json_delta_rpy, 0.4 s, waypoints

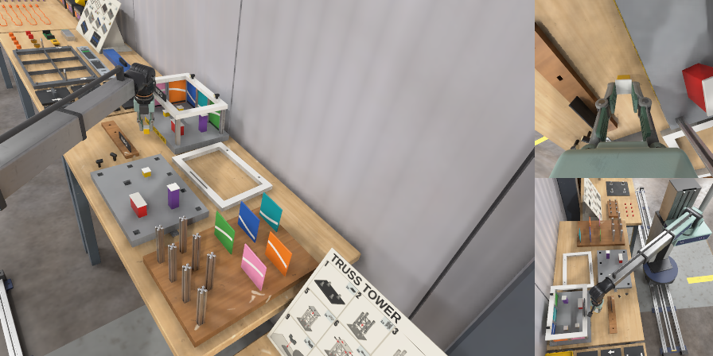R 504 -887 27, 9 -7 -99, -61 -79 0, 23. Base. Camera -575 -186 805, 44 -66 -61, -75 -64 15

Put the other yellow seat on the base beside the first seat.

{"arm": {"position": {"x": -6.5, "y": 6.5, "z": 46.7}, "rotation": {"roll": 0.0, "pitch": 0.0, "yaw": 1.0}, "grip": 0.16}}
